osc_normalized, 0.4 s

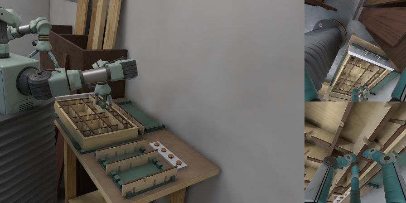R 475 -221 96, 10 -7 -99, 86 -49 12, 21, tips 0 -6 144, 22 12 148, -22 12 147. L 445 210 265, 0 -1 -100, 89 45 0, 142, tips 0 109 127, 95 -55 129, -95 -55 129. Base. Camera -691 -1046 715, 85 38 -37, 44 -89 11

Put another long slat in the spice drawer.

[0.006, -0.005, -0.022, 0.000, 0.000, 0.000, 0.91, 0.000, 0.000, 0.000, 0.000, 0.000, 0.000, 0.000, 0.000, 0.000, 0.000, 0.000, 0.000, 0.000, 0.000, 0.000, -1.00, 0.000, 0.000, 0.000, 0.000, 0.000, 0.000, 0.000, 0.000, 0.000, 0.000, 0.000, 0.000]
